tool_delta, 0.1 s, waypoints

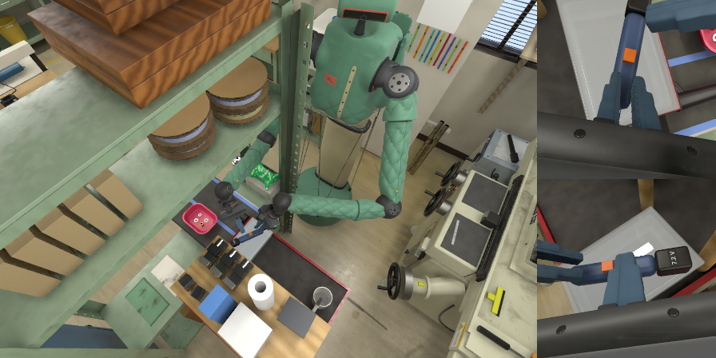R -165 1230 480, 38 62 -69, -88 1 -47, 0. L -91 1247 495, -56 78 -27, -44 0 90, 13. Camera 1355, -3 85 53, 100 3 0

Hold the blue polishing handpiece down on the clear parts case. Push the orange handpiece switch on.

R507502508503497496500 L500499500500500501500
